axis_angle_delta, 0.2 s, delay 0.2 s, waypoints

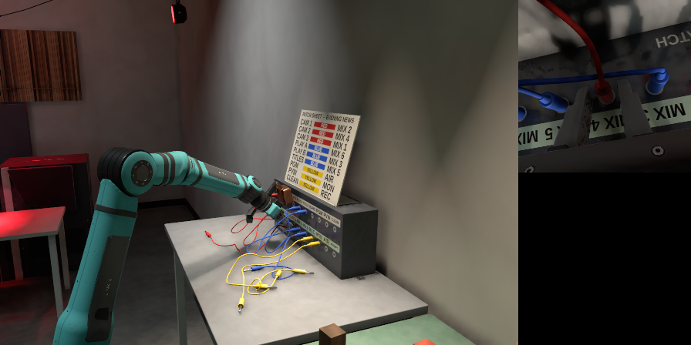R 736 565 78, 71 14 -69, -20 98 0, 27. Camera 386 -944 604, 15 97 -20, 99 -16 -1

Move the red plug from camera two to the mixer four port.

position: -2.9 0.1 2.3; rotation: 0.20 -0.89 -0.41 0.8; gripper: 4.1
